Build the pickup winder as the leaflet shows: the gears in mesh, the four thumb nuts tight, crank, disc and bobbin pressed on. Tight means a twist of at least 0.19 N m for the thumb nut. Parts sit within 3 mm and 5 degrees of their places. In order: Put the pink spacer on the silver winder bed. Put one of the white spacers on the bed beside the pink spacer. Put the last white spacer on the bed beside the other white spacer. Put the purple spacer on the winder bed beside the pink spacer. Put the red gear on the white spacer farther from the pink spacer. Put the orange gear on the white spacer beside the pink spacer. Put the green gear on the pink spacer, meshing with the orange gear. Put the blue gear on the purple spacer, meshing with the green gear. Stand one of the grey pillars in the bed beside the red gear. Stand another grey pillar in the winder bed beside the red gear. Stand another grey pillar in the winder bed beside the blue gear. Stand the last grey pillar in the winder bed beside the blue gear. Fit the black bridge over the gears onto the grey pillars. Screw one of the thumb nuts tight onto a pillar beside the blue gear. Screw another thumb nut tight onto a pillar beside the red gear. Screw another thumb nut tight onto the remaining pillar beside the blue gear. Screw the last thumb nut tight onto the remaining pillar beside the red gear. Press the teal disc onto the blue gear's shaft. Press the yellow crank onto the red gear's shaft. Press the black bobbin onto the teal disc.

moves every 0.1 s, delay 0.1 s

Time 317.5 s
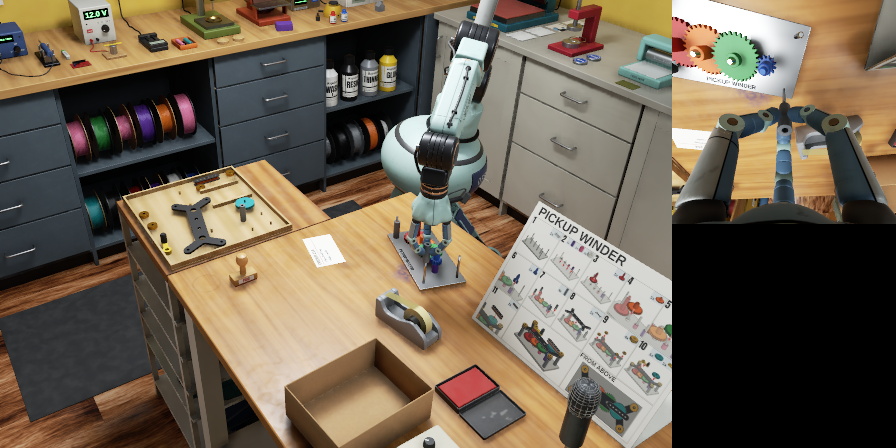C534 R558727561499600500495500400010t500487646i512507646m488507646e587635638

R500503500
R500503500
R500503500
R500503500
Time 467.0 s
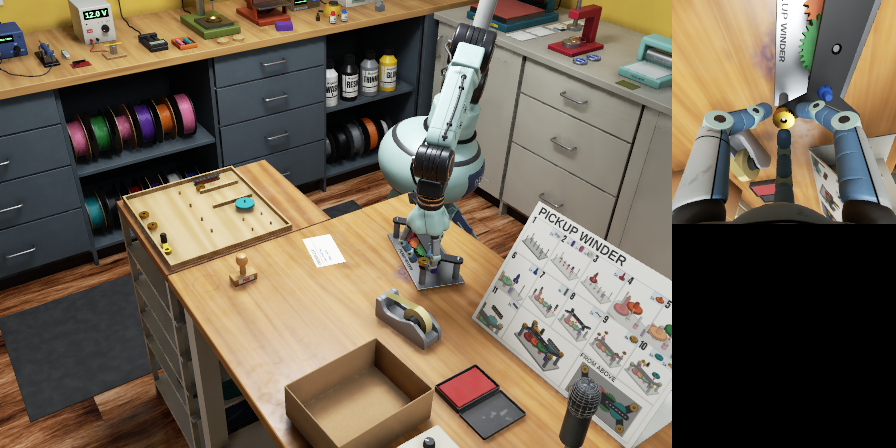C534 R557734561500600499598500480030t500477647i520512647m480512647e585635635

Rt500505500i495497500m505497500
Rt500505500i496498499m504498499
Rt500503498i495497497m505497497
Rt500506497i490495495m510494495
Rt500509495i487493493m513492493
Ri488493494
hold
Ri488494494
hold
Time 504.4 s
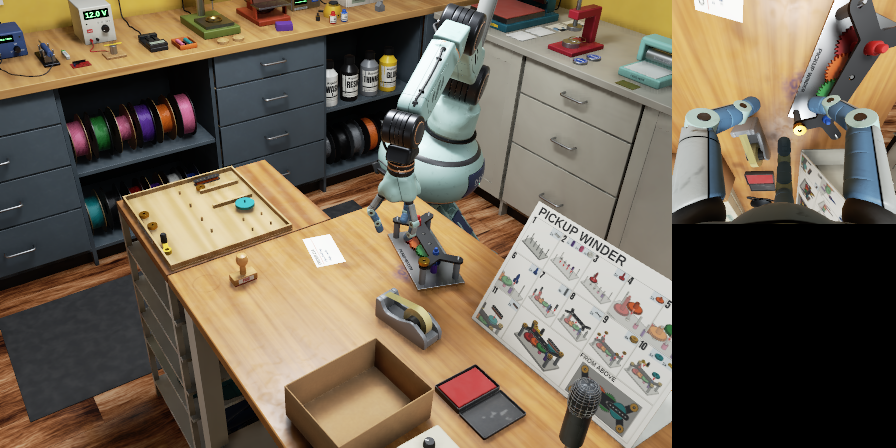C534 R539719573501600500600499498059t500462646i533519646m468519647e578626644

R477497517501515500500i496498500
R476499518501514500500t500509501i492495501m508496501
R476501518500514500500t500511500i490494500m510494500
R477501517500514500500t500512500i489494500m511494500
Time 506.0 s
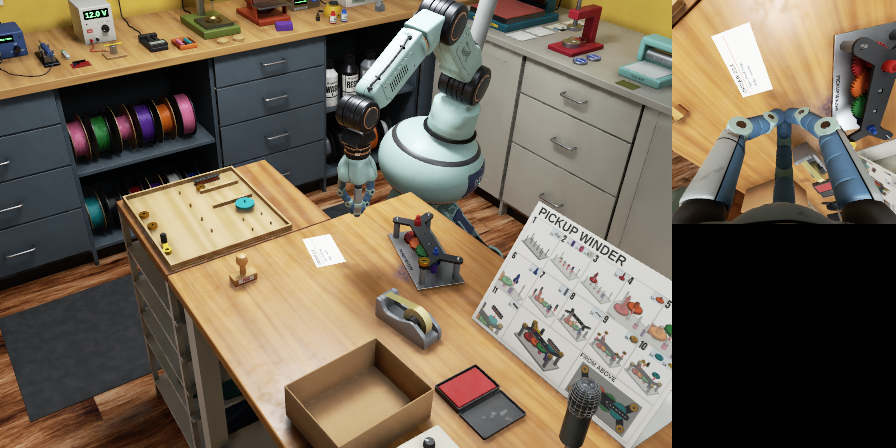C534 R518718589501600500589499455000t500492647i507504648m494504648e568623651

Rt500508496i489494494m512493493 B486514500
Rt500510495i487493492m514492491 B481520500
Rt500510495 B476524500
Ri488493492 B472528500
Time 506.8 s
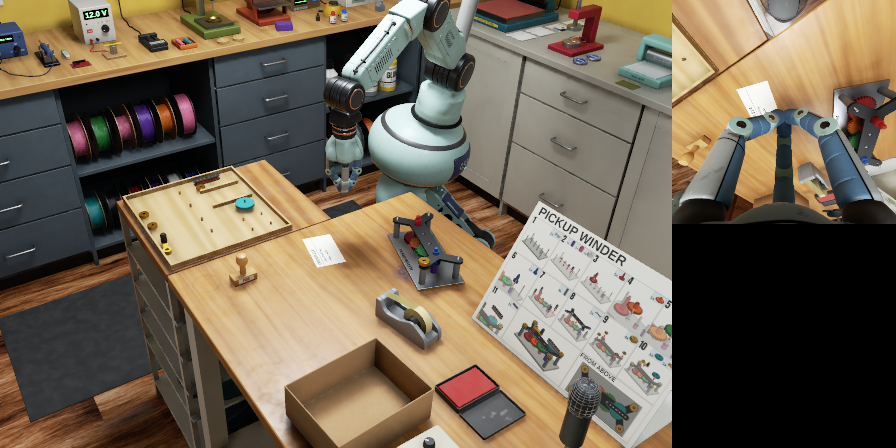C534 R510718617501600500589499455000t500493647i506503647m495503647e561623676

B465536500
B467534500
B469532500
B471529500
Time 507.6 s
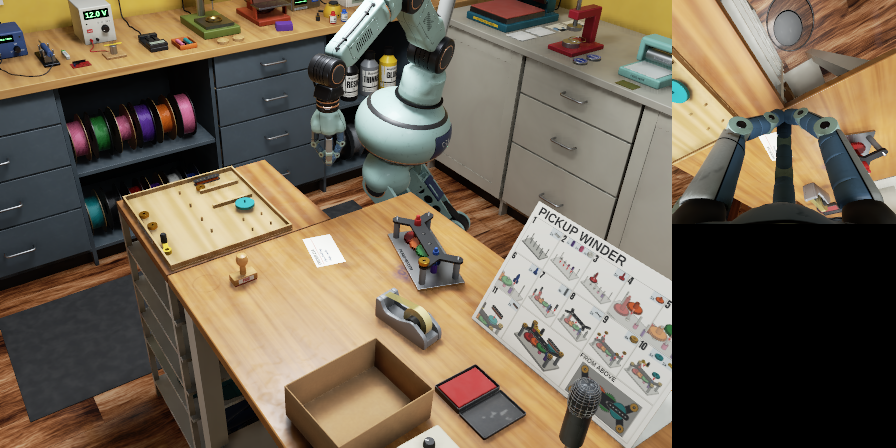C534 R500718652501600500589499455000t500493647i506503647m495503647e551623712

hold
B495500500
B486497500
B474496500
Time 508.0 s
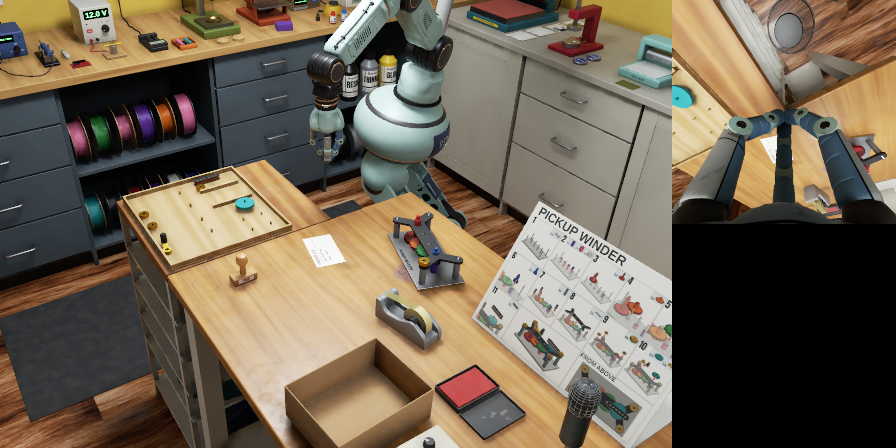C534 R499718654501600500589499455000t500493647i506503647m495503647e549623716

B463495500
B453493500
B445492500
B440491500
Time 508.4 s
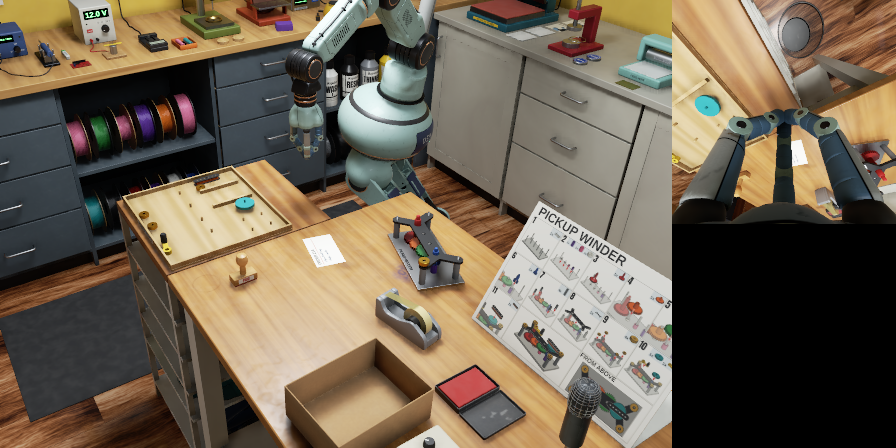C534 R480718661501600500589499455000t500493647i506503647m495503647e530623723

B436490501
B434489501
B434490500
B438490500
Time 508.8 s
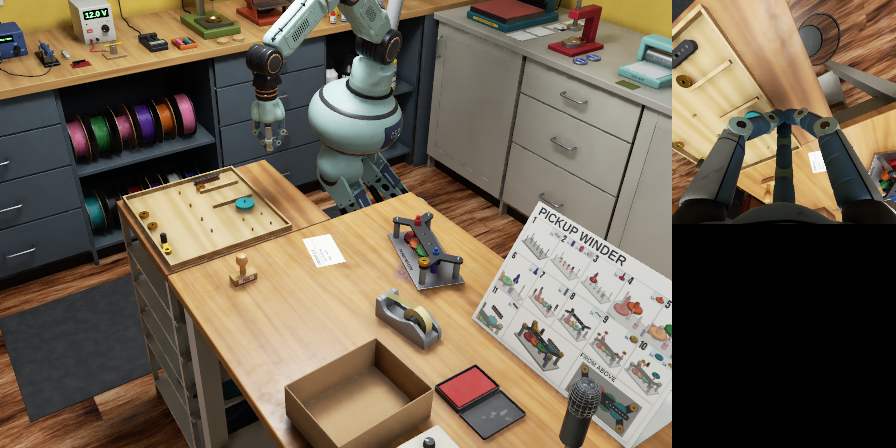C534 R452718671501600500589499455000t500493647i506503647m495503647e503623733

B441491500
B447492500
B455493500
B463494500
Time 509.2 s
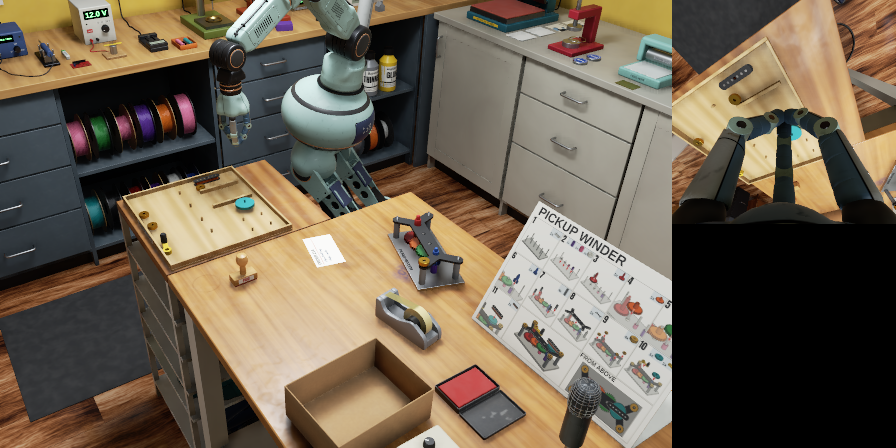C534 R432718678502600500589499455000t500493647i506503647m495503647e485623739

B474496500
B485498501
hold
hold
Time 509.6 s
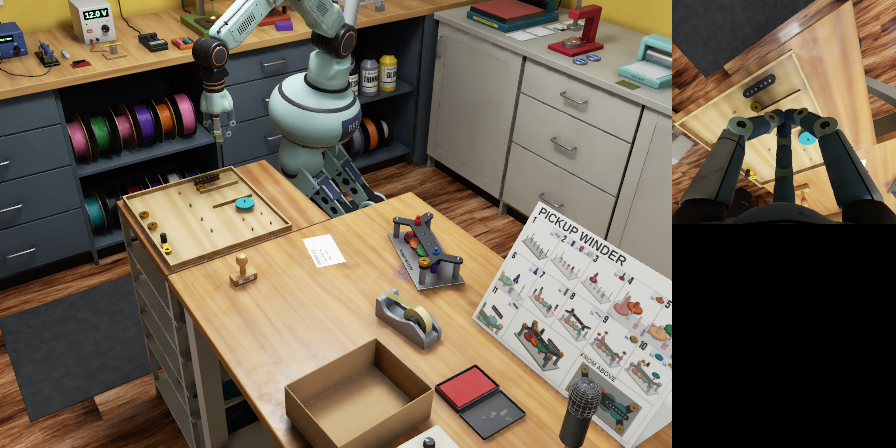C534 R423718681502600500589499455000t500493647i506503647m495503647e473623744

hold
hold
hold
R495506496
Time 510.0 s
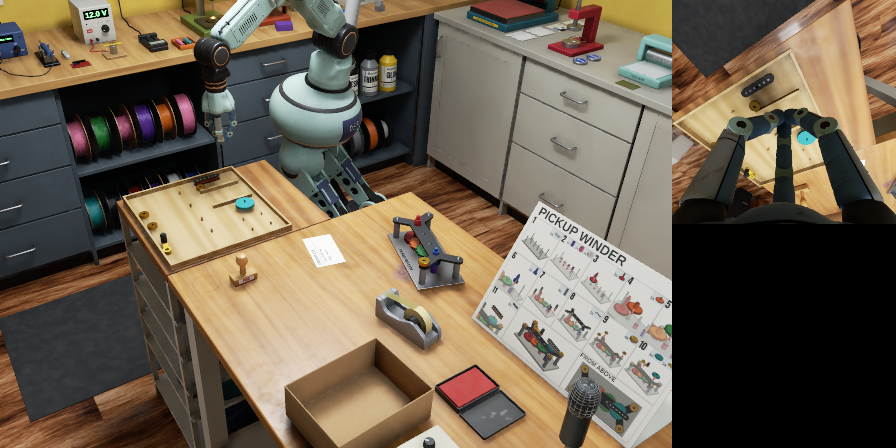C534 R424718681501600500589499455000t500493647i506503647m495503647e474623743

R488514490
R479524483
R473531479
R470534478
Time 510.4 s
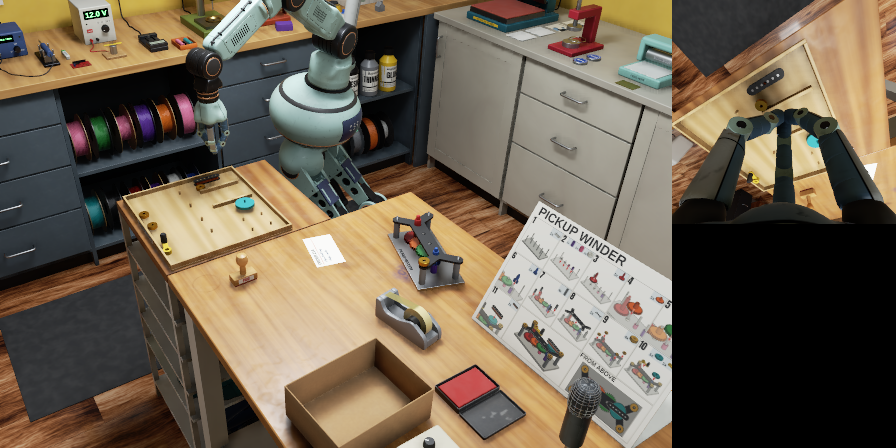C534 R417726676502600501589499455000t500493647i506503647m495503647e469630739

R471532479
R481523486
R493513494
R498507498
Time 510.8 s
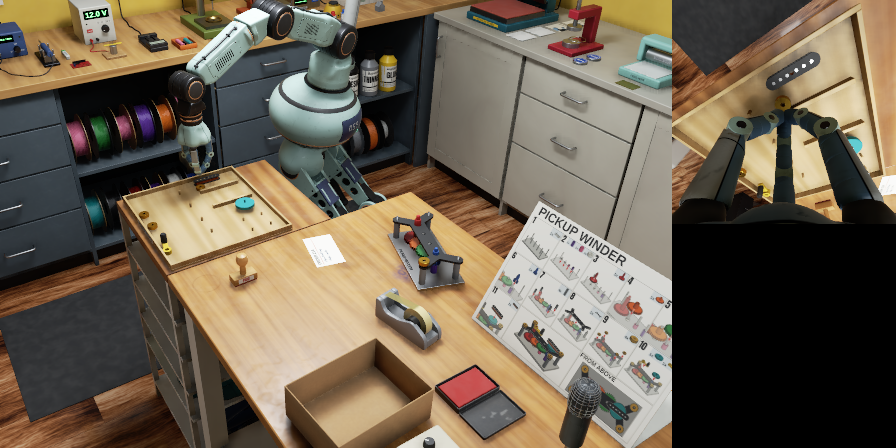C534 R407738669502600501589499455000t500493647i506503647m495503647e459648733

R499506498
R498507498
R498507498
hold
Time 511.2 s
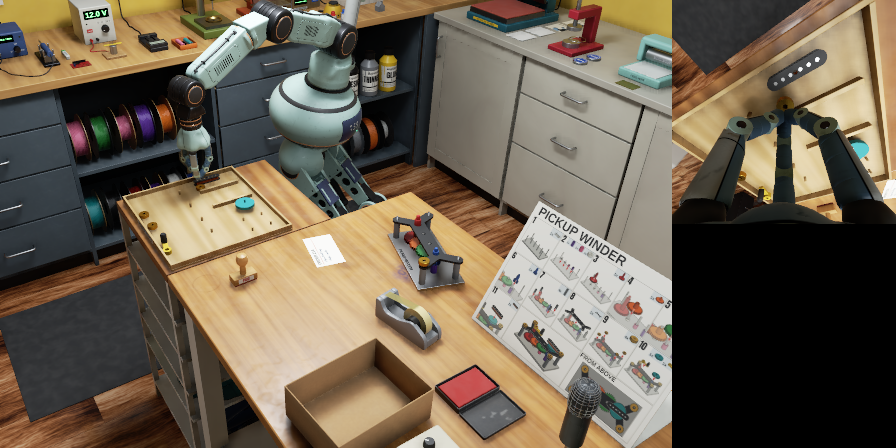C534 R407741668501600500589499455000t500493647i506503647m495503647e458651732

hold
hold
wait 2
R502504500500501500500
R503509500500501501500
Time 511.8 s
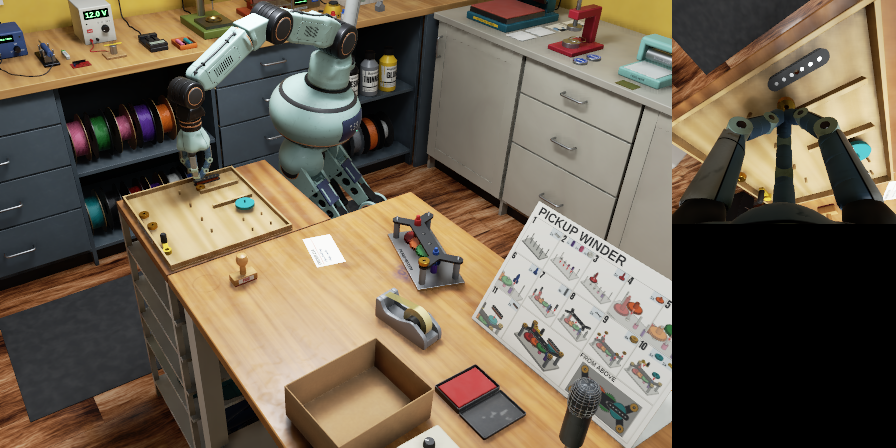C534 R407742668501600500589499455000t500493647i506503647m495503647e458651732

R504511500
R503509500
R502506500
R500504500
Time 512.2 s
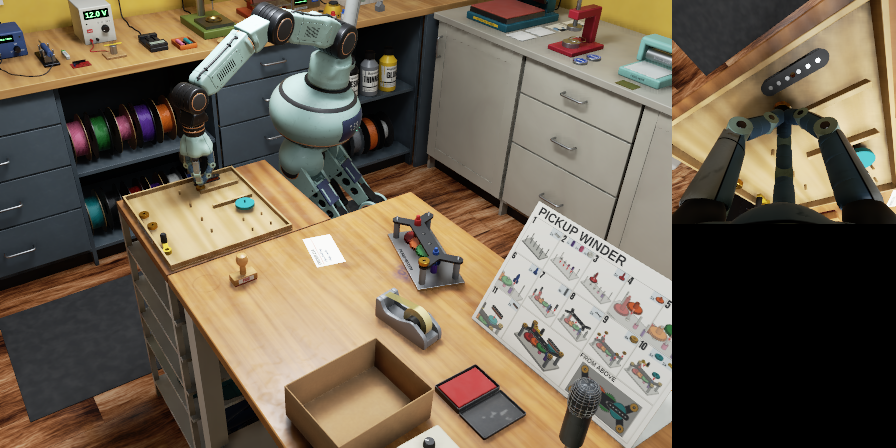C534 R408745668500600500589500454000t500493647i506503647m495503647e459652731

R500503500
R500503501
R500503501
R500503500
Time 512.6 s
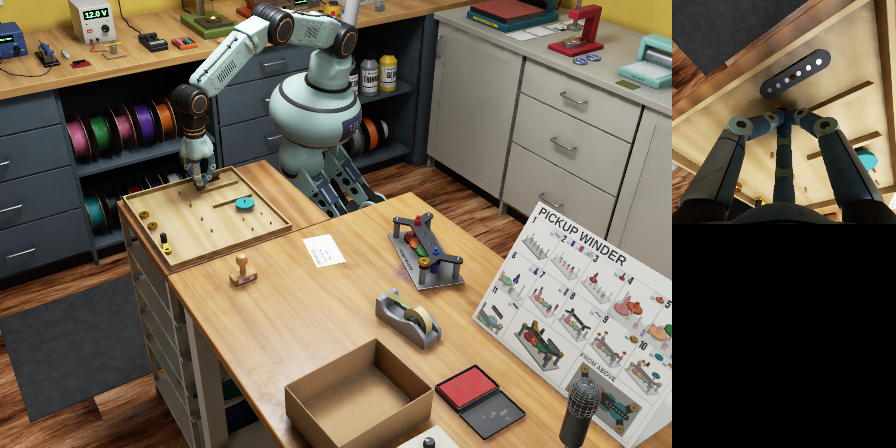C534 R408747668500600500589500454000t500493647i506503647m495503647e459652731

hold
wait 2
R499502500
R498502500
R496502499
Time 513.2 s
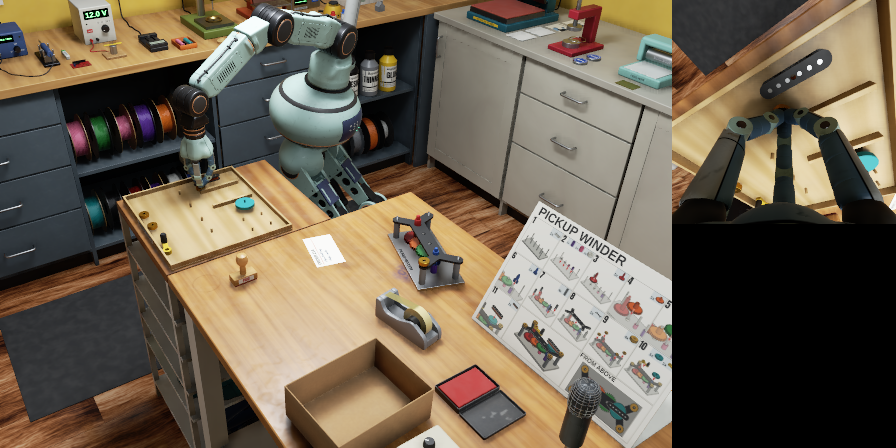C534 R408747668500600500589500454000t500493647i507503647m495503647e459653731

R495502498
R494502498
R493502498
R493502498
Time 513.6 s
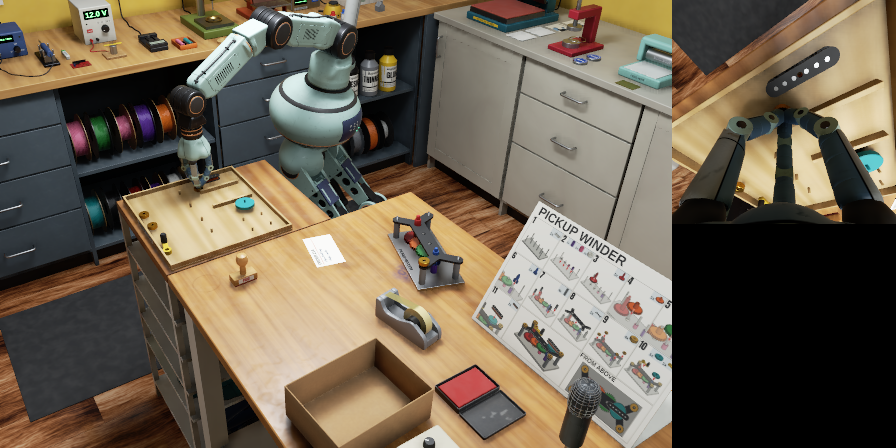C534 R406747667501600500589500454000t500493647i507503647m495504647e457655731

R493502499
R494502499
R495502499
R496502499
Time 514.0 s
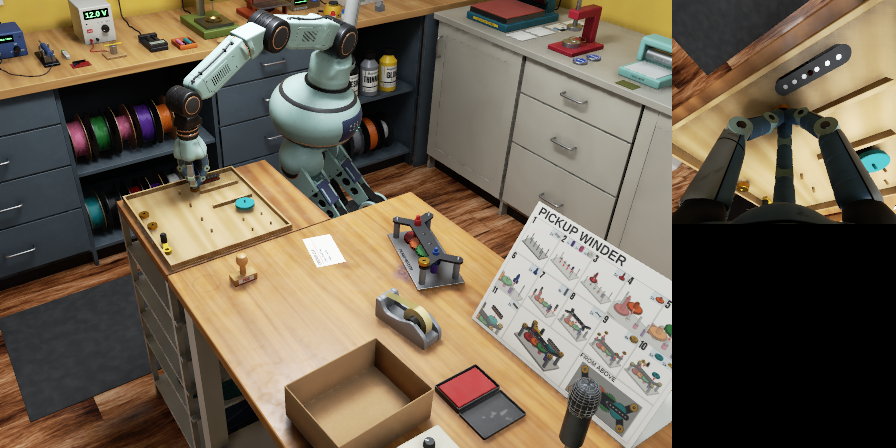C534 R403747667501600500589500454000t500493647i507503647m495504647e455658731

hold
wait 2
R500499500
R500496500t500509495
R500496500t500505497i492496495m508495495
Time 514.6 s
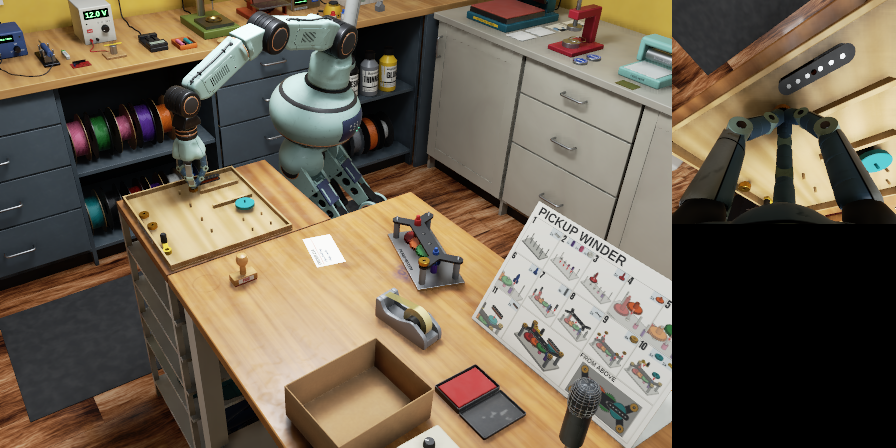C534 R403747666501600500589500454000t500493647i507503647m495503647e455658731

R501497500t500499499i499500498m501499498
R502498501t500487500i513508500m485508500
R503498501t500487499i516510500m483510499
Rt500484500
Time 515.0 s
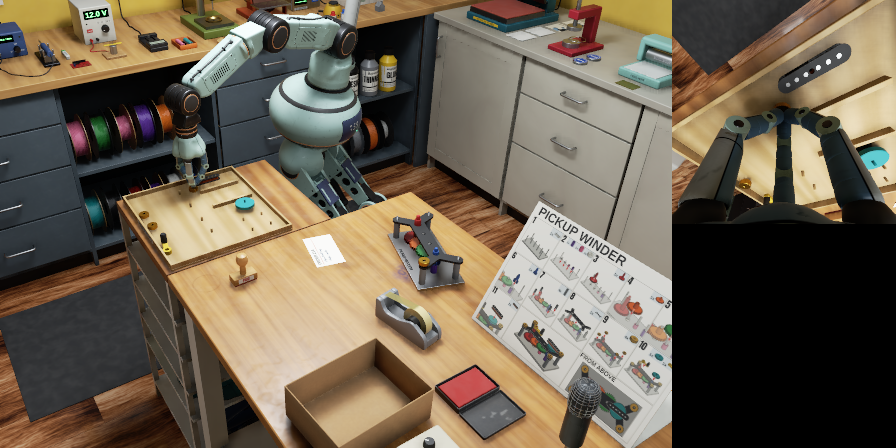C534 R403745667500600500589500454003t500490646i509505646m492504647e456657731

Rt500491500
hold
hold
hold
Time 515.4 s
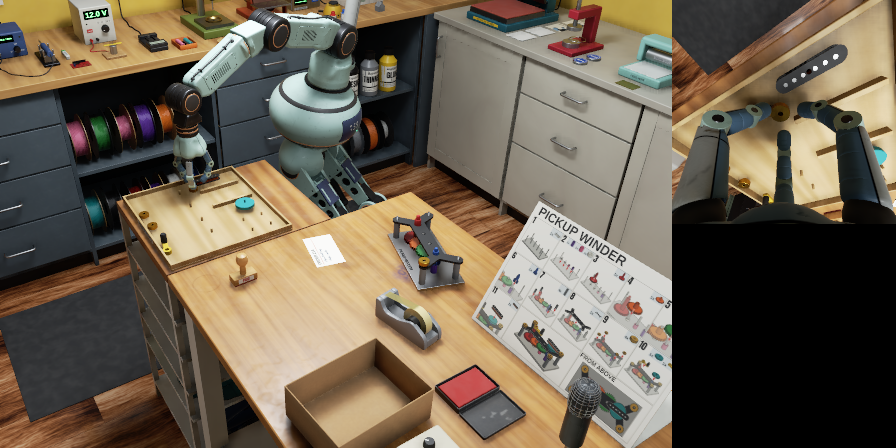C534 R404745667500600500589500454036t500474646i523513647m477513646e456656731

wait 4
R500500499
hold
hold
hold
R499502498
R497504497
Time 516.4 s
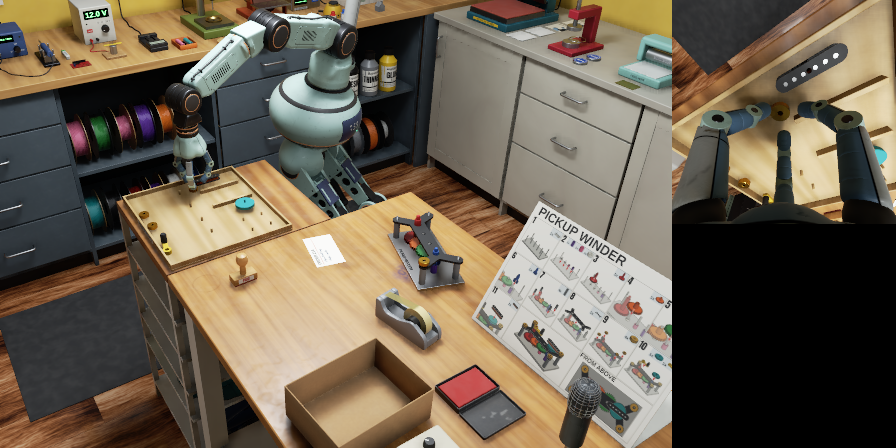C534 R404745666500600500589500454036t500474646i523513647m477513646e456657731

R497505498
R499505499
R500505500
R500505500
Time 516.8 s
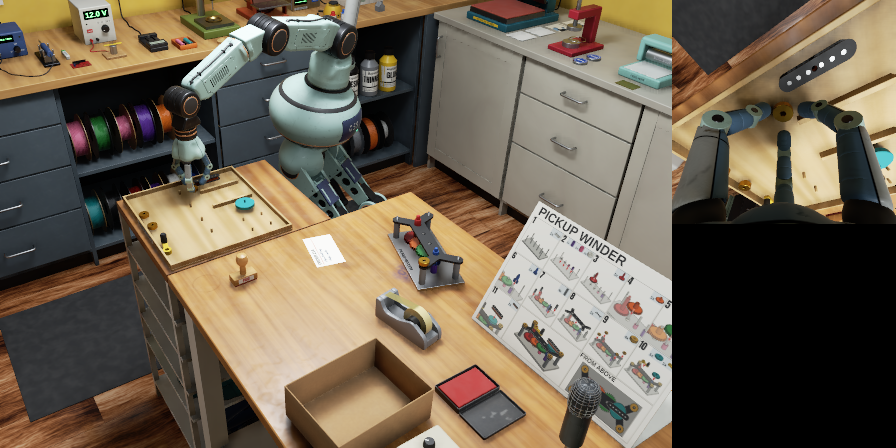C534 R403747666500600500589500454036t500474646i523513647m477513646e455660730

R500505500
R500505500
R500504500
R500503500
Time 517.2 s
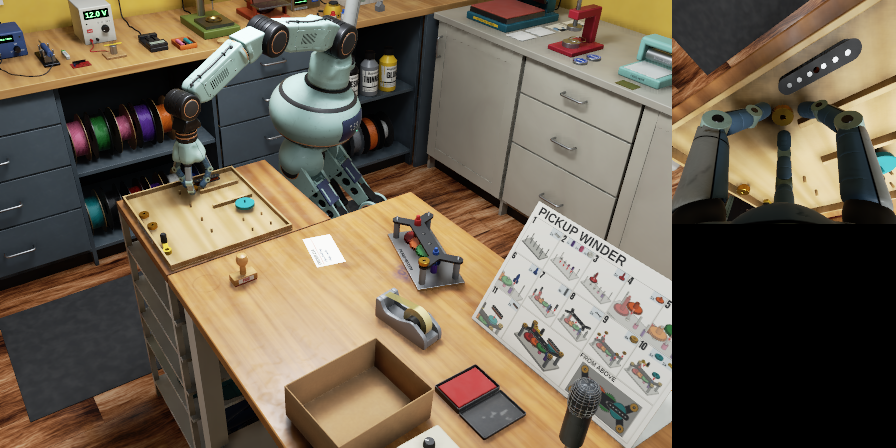C534 R403749666500600500589500454036t500474646i523513647m477513646e455661730

hold
hold
hold
Rt500510500i491495500m509495500
Rt500503499i496498499m503498499
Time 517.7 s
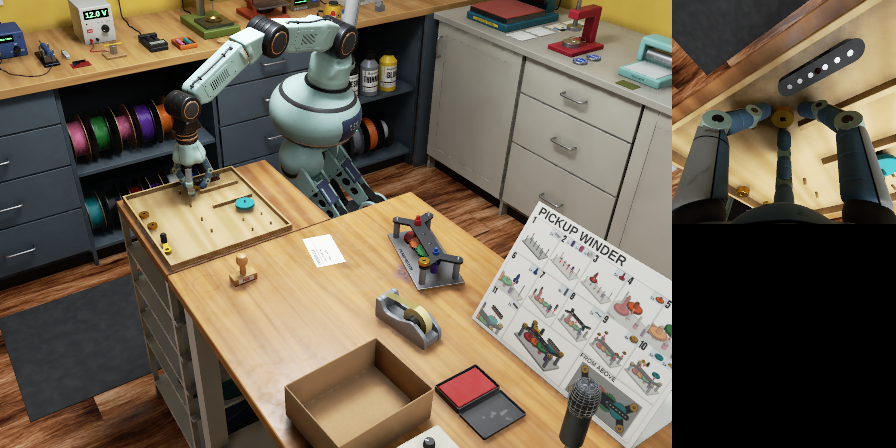C534 R403750666500600500589500454033t500476646i522513647m479512646e455661730

Rt500503500i497498500m503498500
Rt500498500i496497500m504498500
Rm503498501
Rm504498500
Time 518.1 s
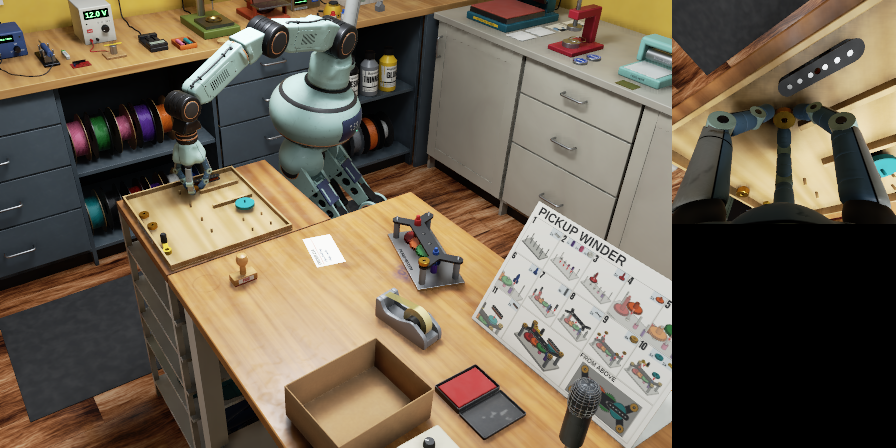C534 R403750666500600500589500454024t500478646i517509647m483510647e455661730

Rt500503499i496498498m503498498
Rt500507497i492496495m508496495
R500500500t500511496i487493493m512493493
R500498500i487493493m513493493
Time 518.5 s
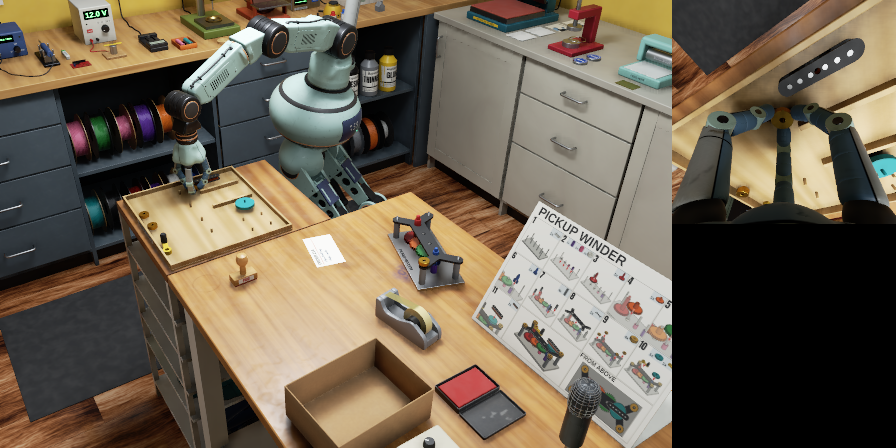C534 R403750666500600500589500454021t500479646i515508646m484509646e455661730

R501496500t500508497i490494495m510495495
R501494500t500506498i492495496m508496497
R500492500
R500490500m508496496
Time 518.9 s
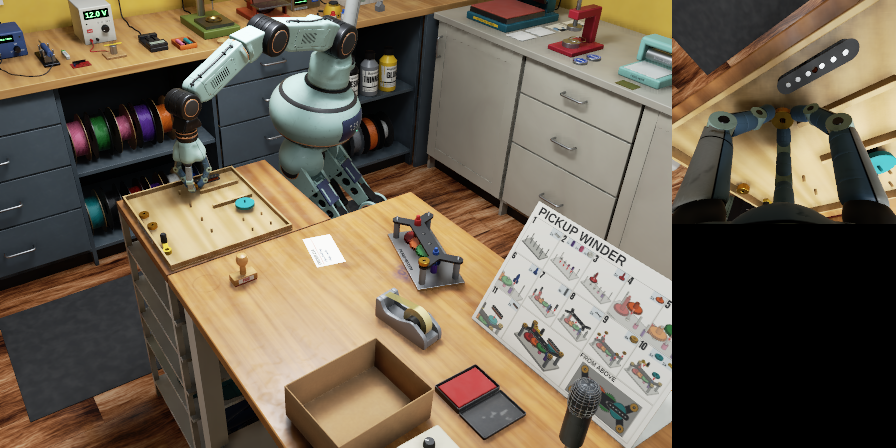C534 R403748666500600500589500454021t500480646i515509646m484509646e455660730

R500490500i493495496m509496496
R500492500
hold
hold
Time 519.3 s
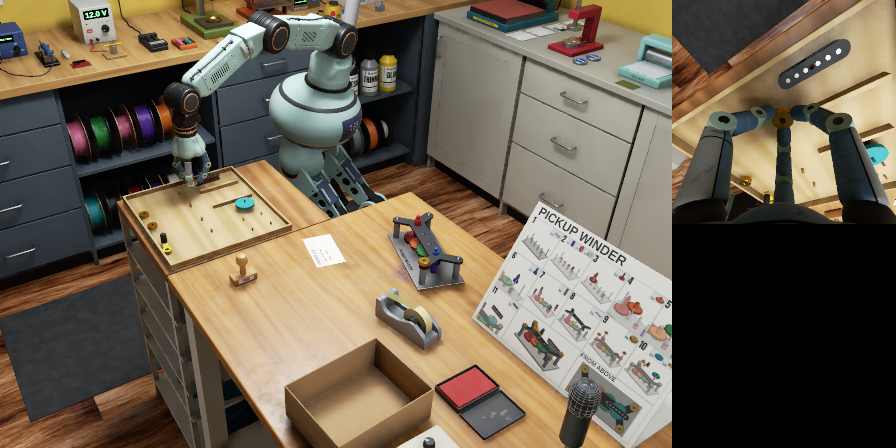C534 R403744666500600500589500454021t500480646i515508646m484509646e455658731

hold
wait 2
R505486502500496500500
R510473505500492500500
R513466506500491499500t500507497i491495496
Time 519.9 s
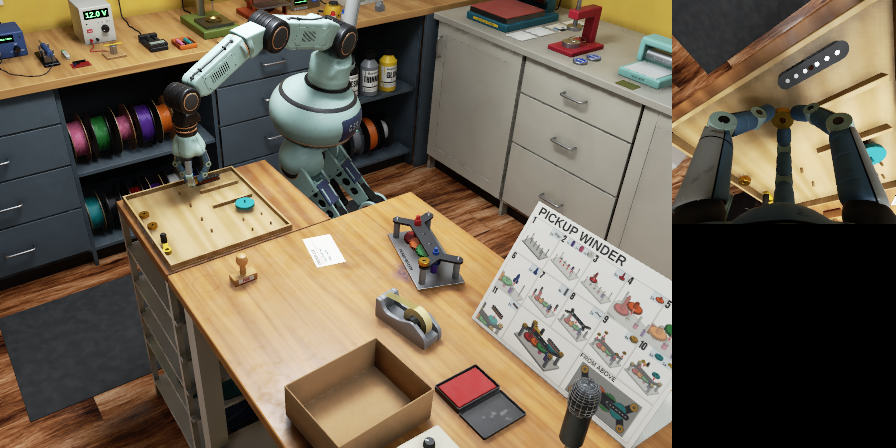C534 R404742666501600500590500456021t500480646i515508646m484509646e456656731

R515469506500490499500i492496496m508496496
R520478511500487499500
R527489517501485500500
R531493520501484500500
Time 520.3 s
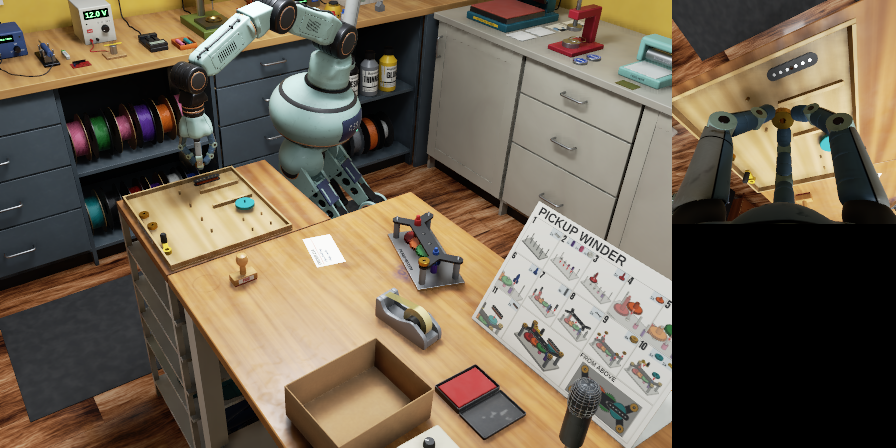C534 R412730670501600500597499474021t500480646i515509646m484509646e465638736

R531494519500483500500t500508496i491494495m510495495
R530495518500483500500t500509496i489493494m512494494
R530495519501483500500t500510496
R530495519501484499500t500508497i491494495m511495495
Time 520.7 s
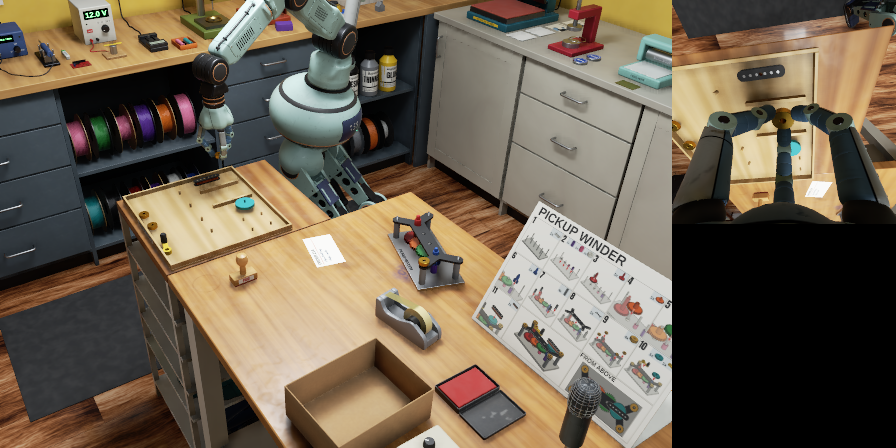C534 R425727679500600500600500499020t500481646i515509646m484509646e474625741

R529495518501484499500t500509496i489493494m512494494
R529494518501483500500
R530493518500483500500
R530493519500484500500t500506497i493495496m508496496
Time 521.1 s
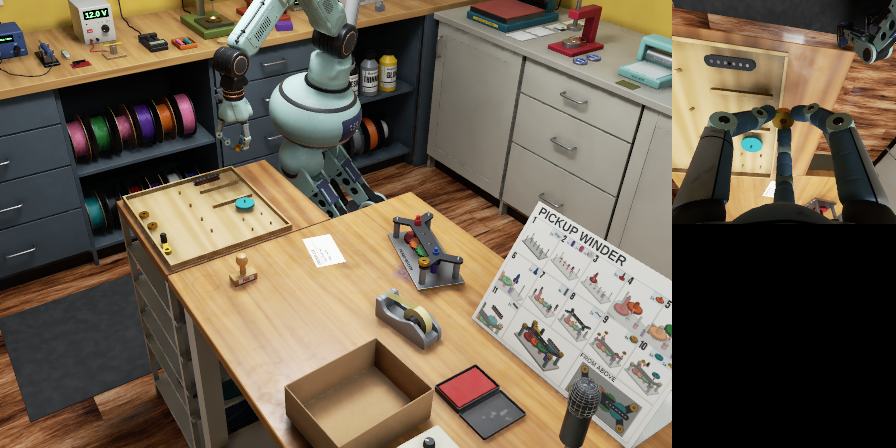C534 R438725687500600501597499524020t500481646i515509646m485509646e484616747

R530494519501484499500
R530494518501483499500i492495496m509496496
R530494518500483500500t500508497i490494495m510495495
R530495519500484500500t500507497i491495496m509496496
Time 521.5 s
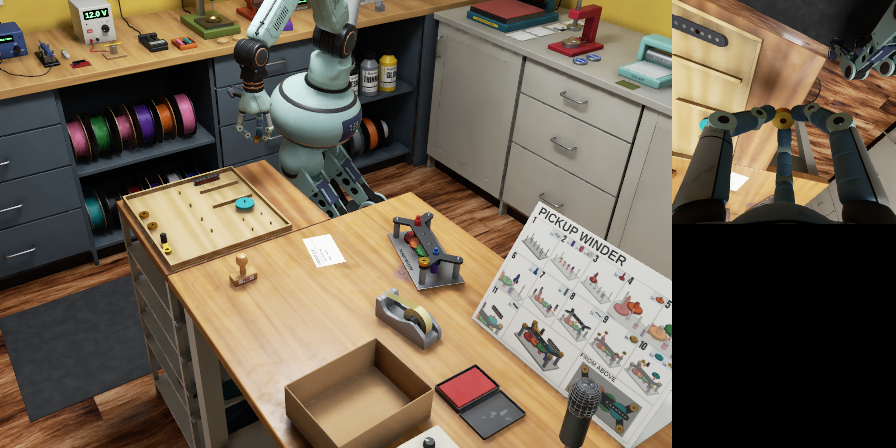C534 R450723694500600501590499545021t500481645i515509646m485510646e490610752

R531495519501484499500
R531495518501483499500t500506498i492496497
R530495517500484500500t500507497i490495495
R524496515500488500500t500506497i492495496m508496496
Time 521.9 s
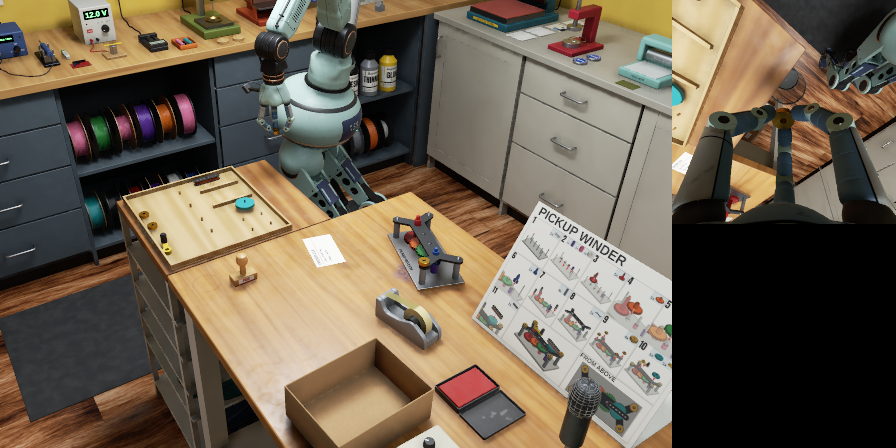C534 R463721702500600501576499565021t500481645i516509646m485510646e499604760

R516497510501492500500
R508499505501495499500t500506498
hold
hold
